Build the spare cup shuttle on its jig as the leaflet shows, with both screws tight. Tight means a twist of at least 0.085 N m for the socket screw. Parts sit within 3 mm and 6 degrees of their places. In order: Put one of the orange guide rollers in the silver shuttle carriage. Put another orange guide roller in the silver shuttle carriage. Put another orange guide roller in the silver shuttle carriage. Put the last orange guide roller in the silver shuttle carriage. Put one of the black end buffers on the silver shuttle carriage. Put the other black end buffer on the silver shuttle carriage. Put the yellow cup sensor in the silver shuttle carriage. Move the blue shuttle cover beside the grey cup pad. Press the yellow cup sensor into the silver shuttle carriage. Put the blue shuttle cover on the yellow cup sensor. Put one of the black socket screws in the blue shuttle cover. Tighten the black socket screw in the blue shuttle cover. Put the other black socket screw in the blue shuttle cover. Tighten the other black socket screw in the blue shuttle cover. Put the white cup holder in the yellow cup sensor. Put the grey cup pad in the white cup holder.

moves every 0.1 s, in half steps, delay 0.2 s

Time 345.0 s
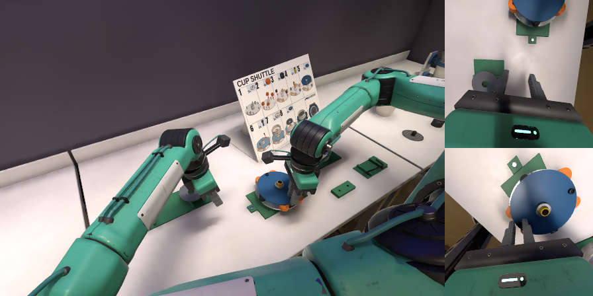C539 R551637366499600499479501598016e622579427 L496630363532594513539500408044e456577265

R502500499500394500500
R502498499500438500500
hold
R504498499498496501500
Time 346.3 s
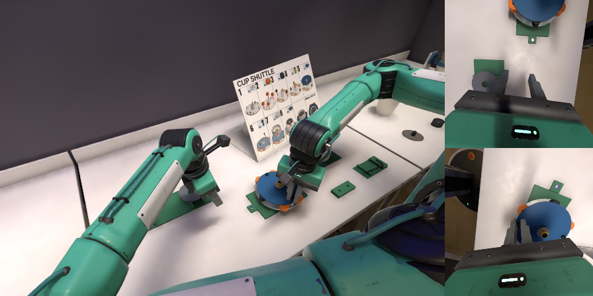C539 R551637366500600498413501550010e621573428 L496630363532594513539500408044e456577265

hold
R503498501
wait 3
R503498501500510500500
R503498501500540500500
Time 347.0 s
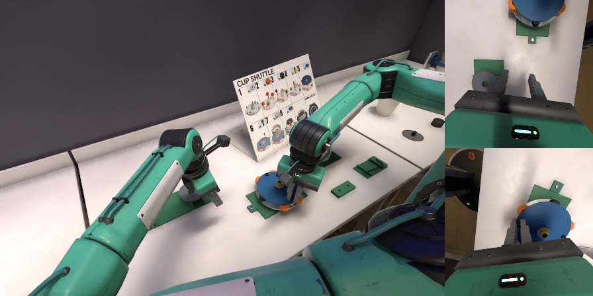C539 R551637366500600498413501550009e621573428 L496630363532594513539500408044e456577265

R504498499500568500500
R503498498500580500500
R503498498502580499500
R503498498502580499500
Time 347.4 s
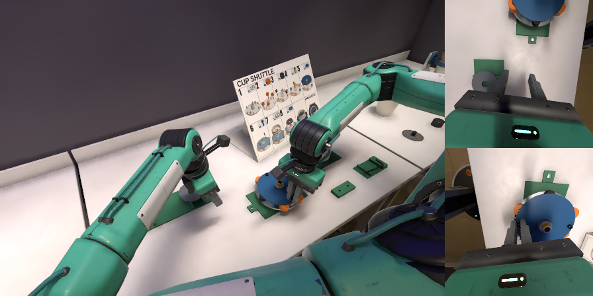C539 R551637366500600498430501571009e621575428 L496630363532594513539500408044e456577265

R503498498500580500500
R503498498500582500500
R502498499500582500500
R502498499500580500500
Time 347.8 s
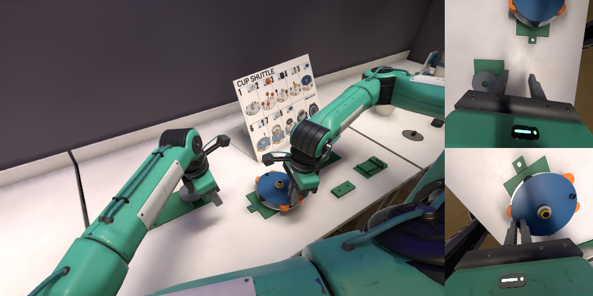C539 R551637366499600499489501599009e622578427 L496630363532594513539500408044e456577265

R503498501500580500500
R503498501500580500500
R503498501500582500500
R502498499500582500500
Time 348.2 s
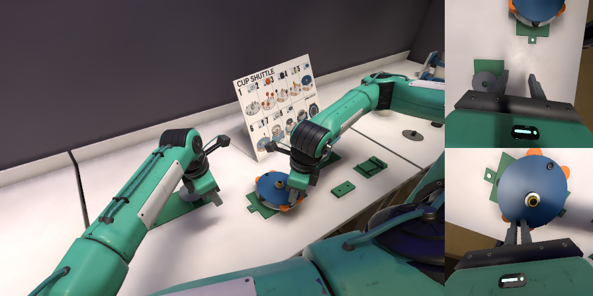C539 R551637366499600500547501589009e622583427 L496630363532594513539500408044e456577265

R502498499500582500500
R504498499500580500500
R504498499501580502500
R503498498500580500500
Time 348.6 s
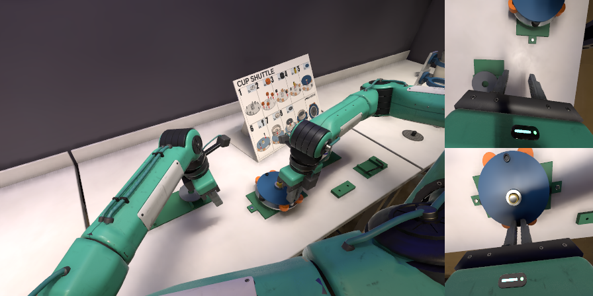C539 R551637366499600500589500546009e623588425 L496630363532594513539500408044e456577265

R502498499500582500500
R502498499500582500500
R502498499500580500500
R504498499500570500500
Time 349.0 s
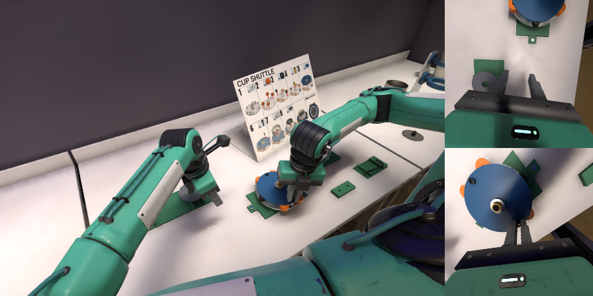C539 R551637366499600501599501489009e623593424 L496630363532594513539500408044e456577265

R504498499500542500500
hold
R502498499
hold
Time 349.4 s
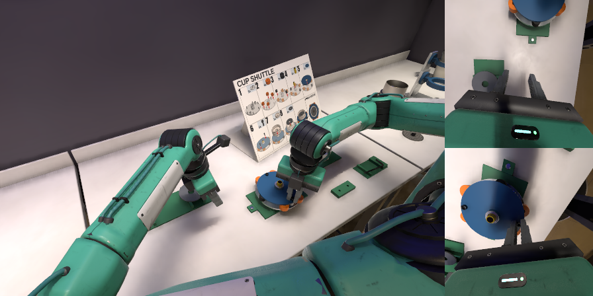C539 R551637366500600501587501450009e624598422 L496630363532594513539500408044e456577265

R503498501500500500508
hold
hold
R503498498
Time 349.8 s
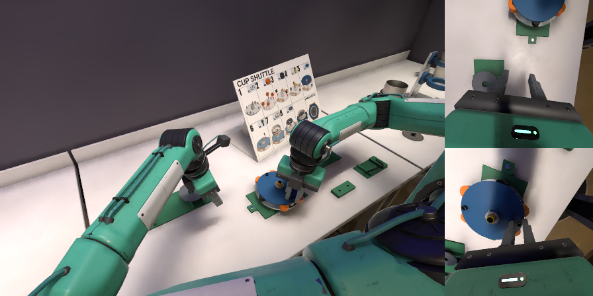C539 R551637367500600501587500450017e624598422 L496630363532594513539500408044e456577265

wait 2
R502500499500498500500
R502500499500464500500
R502498499500416500500
R502498499501388502500
R502498499501380502500
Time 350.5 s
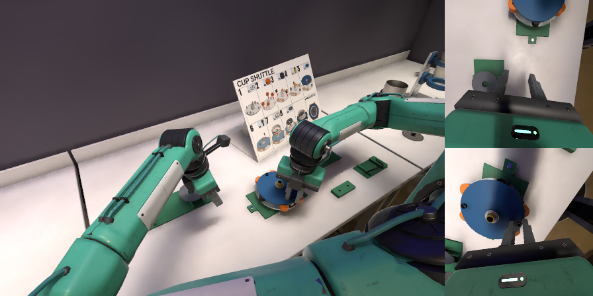C539 R551637366500600501591500459017e623597422 L496630363532594513539500408044e456577265

R504498499500378500500
R504498499500378500500
R502498499500378500500
R502498499500378500500
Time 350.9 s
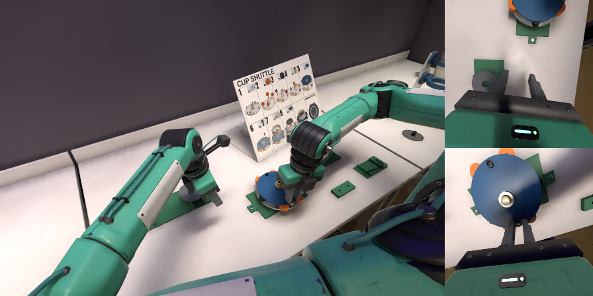C539 R551637366499600501591500542017e623588425 L496630363532594513539500408044e456577265

R502498499500378500500
R502498499498378501500
R502498499498378501500
R503498498500378500500
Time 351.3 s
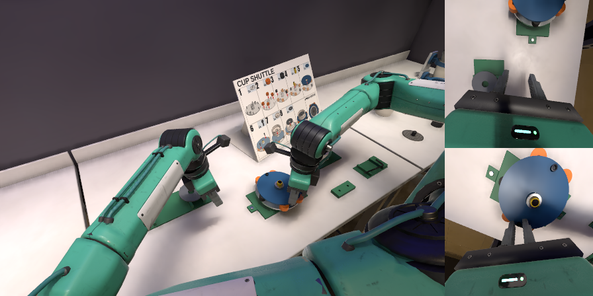C539 R551637366499600500524500597017e622581427 L496630363532594513539500408044e456577265

R503496498500380500500
R502498499500380500500
R503498501501414502500
R503498501500462500500
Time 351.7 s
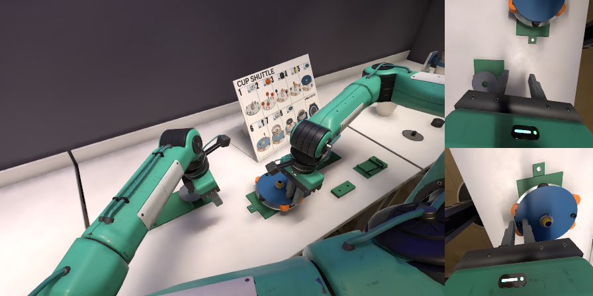C539 R551637366500600499439501579017e621575428 L496630363532594513539500408044e456577265

R503498501500492500500
hold
hold
R503498498500500500496
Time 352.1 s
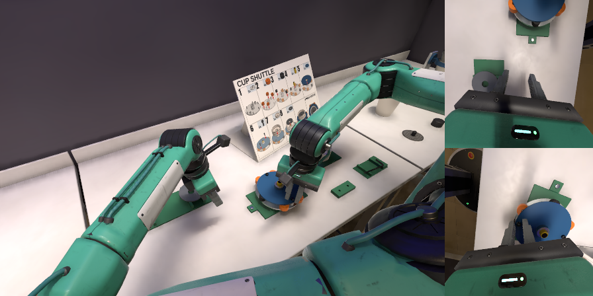C539 R551637366500600499413500550017e620573428 L496630363532594513539500408044e456577265

hold
R504500499500500500497
R503500501
R502498499500500500497
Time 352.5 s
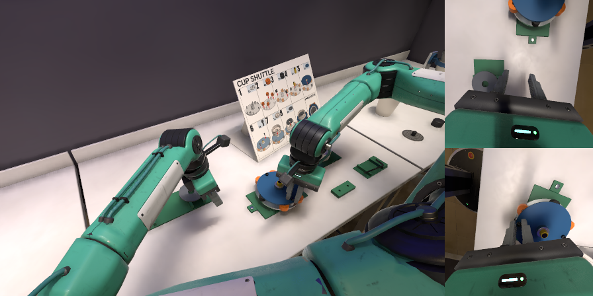C539 R551637366500600499413500550010e620573428 L496630363532594513539500408044e456577265

R502498499
hold
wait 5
R503498498500510500500
R502498499500540500500
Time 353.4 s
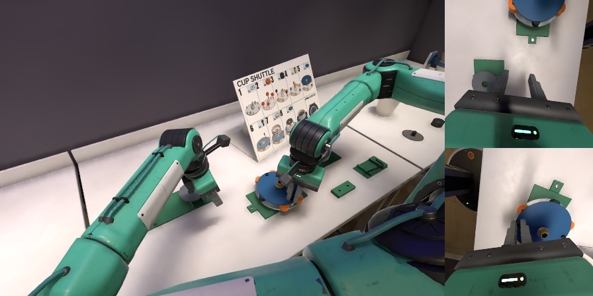C539 R551637366500600499413500550009e620573428 L496630363532594513539500408044e456577265

R502498499498568501500
R504498499498580501500
R504498499500580500500
R503498501500580500500
